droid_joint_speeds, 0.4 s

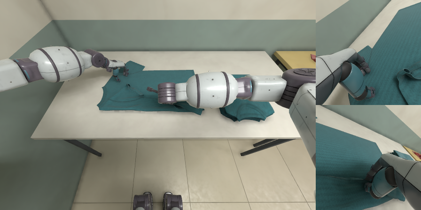R joints 93 36 -101 118 -147 99 -59, 616 -91 826, 2 -2 -100, 82 -57 2, 0, tips 22 52 150, 30 71 153, 6 70 152. L joints 98 48 -99 79 86 -31 -2, 846 266 822, 2 -1 -100, -83 56 -3, 50, tips 21 -22 153, 30 -93 155, 6 -93 154. Torso joints 486. Base. Head 0 56. Camera 182 0 1438, 56 0 -83, 0 -100 0

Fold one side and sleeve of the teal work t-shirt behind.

[0.00, 0.00, 0.00, 0.00, 0.00, 0.00, 0.00, 1.00, 0.002, 0.003, -0.001, -0.001, -0.006, -0.001, 0.000, -0.004, 0.000, 0.00, 0.00, 0.00, 0.00, 0.00, 0.00, 0.00, 0.58, 0.000, 0.000, 0.000, 0.000, 0.000, 0.000, 0.000, 0.000, 0.000, 0.000, 0.000, 0.000, 0.000, 0.00, 0.00]
